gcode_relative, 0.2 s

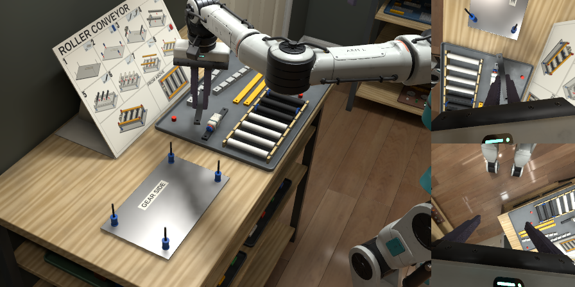R 439 33 1103, 0 0 -100, 0 100 0, 128. L 446 550 914, 1 0 -100, 58 82 0, 15. Base. Camera -530 1118 1732, 65 -41 -64, -51 -86 4

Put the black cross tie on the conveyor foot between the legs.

T2 G91 G1 X-28.6 Y20.9 Z2.4 A0.1 B0.2 C18.8 S0.0
